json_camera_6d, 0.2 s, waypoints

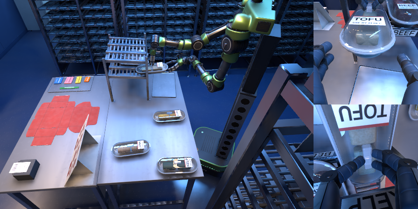R -48 -371 1729, -13 82 56, 8 58 -81, 9, tips 0 -9 144, 12 17 146, -12 17 146. L 108 -348 1763, -92 36 14, -12 -61 78, 116, tips 0 67 146, 12 -66 147, -12 -66 147. Base. Camera 1289, 0 -72 -69
{"right": {"position": [-0.048, -0.371, 1.729], "rotation": [0.989, 0.056, 0.139, 0.082, 0.575, -0.814], "gripper": 0.009, "thumb": [0.000, -0.009, 0.144], "index": [0.012, 0.017, 0.146], "middle": [-0.012, 0.017, 0.146]}, "left": {"position": [0.108, -0.348, 1.763], "rotation": [-0.363, -0.703, -0.611, -0.124, -0.613, 0.780], "gripper": 0.116, "thumb": [0.000, 0.067, 0.146], "index": [0.012, -0.066, 0.147], "middle": [-0.012, -0.066, 0.147]}, "base": [0.000, 0.000, 0.000]}

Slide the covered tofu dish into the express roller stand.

{"right": {"position": [-0.049, -0.372, 1.728], "rotation": [0.989, 0.056, 0.137, 0.081, 0.568, -0.819], "gripper": 0.000, "thumb": [0.000, 0.017, 0.129], "index": [0.012, -0.009, 0.134], "middle": [-0.012, -0.009, 0.134]}, "left": {"position": [0.074, -0.344, 1.761], "rotation": [-0.363, -0.703, -0.611, -0.124, -0.614, 0.780], "gripper": 0.116, "thumb": [0.000, 0.067, 0.146], "index": [0.012, -0.066, 0.146], "middle": [-0.012, -0.066, 0.147]}, "base": [0.000, 0.000, 0.000]}
